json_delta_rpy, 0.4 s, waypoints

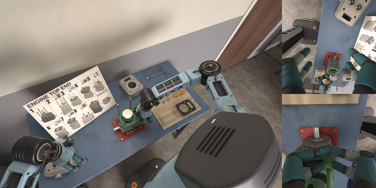R 389 -93 110, 0 7 -100, -99 11 1, 0, tips 19 -5 107, 19 6 108, -19 13 110, -19 -15 109. L 363 274 282, 3 -20 -98, 99 14 0, 82, tips 19 49 131, 19 -49 131, -19 -49 131, -19 49 131. Base. Camera 135 154 923, 41 -35 -84, -58 -81 6

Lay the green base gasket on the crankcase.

{"right": {"position": {"x": 0.1, "y": -0.1, "z": 0.1}, "rotation": {"roll": 0.0, "pitch": 0.0, "yaw": -0.1}, "grip": 0.29, "thumb": {"thumb_x": 0.0, "thumb_y": -20.1, "thumb_z": 1.4}, "index": {"index_x": 0.0, "index_y": 18.0, "index_z": 2.0}, "middle": {"middle_x": 0.0, "middle_y": 12.3, "middle_z": -1.0}, "ring": {"ring_x": 0.0, "ring_y": -10.1, "ring_z": 0.3}}, "left": {"thumb": {"thumb_x": 0.0, "thumb_y": 0.2, "thumb_z": 0.0}, "index": {"index_x": 0.0, "index_y": -0.4, "index_z": 0.0}, "middle": {"middle_x": 0.0, "middle_y": -0.4, "middle_z": 0.0}, "ring": {"ring_x": 0.0, "ring_y": 0.4, "ring_z": 0.0}}, "base": {"forward": -0.1, "left": 0.0, "turn_left": 0.0}}
